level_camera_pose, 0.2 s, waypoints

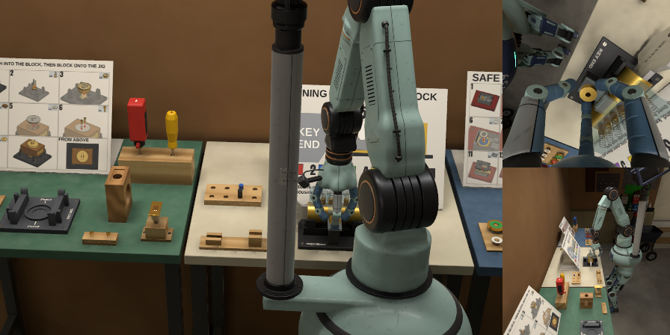R 200 1082 1527, -1 100 -9, 5 9 99, 33, tips 0 -25 147, 21 12 147, -21 13 147. Base. Camera 1163, 0 53 85, 100 -1 0
R550771632499600491505509599033t500500500i500500500m500500500 B500500500

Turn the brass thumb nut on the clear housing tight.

R549771631500600492505508600034
